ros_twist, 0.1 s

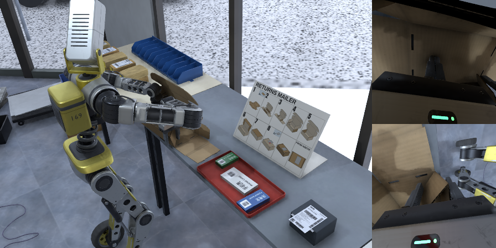R 345 -106 834, 0 0 -100, -100 -9 0, 57. L 404 56 816, 15 -16 -98, 0 -99 16, 0. Base. Camera -350 -1436 1948, 42 71 -57, 83 -55 -7

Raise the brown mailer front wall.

right_twist: {linear: {x: -0.014, y: 0.029, z: -0.008}, angular: {x: -0.01, y: -0.04, z: -0.08}}
right_gripper: {position: 0.054}
left_twist: {linear: {x: 0.000, y: 0.000, z: 0.000}, angular: {x: 0.00, y: 0.00, z: 0.00}}
left_gripper: {position: 0.005}
cmd_vel: {linear: {x: 0.000, y: 0.000}, angular: {z: 0.00}}
